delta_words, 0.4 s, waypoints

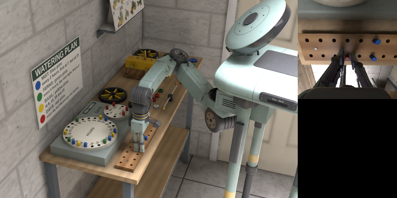R -18 1009 1325, 0 100 0, 32 0 95, 18. Base. Camera 1045, 1 51 86, 100 -2 0

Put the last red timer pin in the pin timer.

R right 0 close 18 B500500500
